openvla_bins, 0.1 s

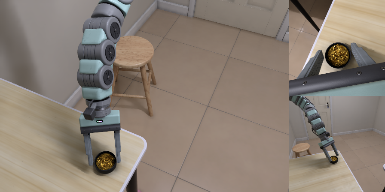R -119 188 814, 6 96 28, -99 8 -8, 70. Camera 779, 0 -66 -75

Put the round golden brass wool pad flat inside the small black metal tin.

128 125 124 128 128 128 209
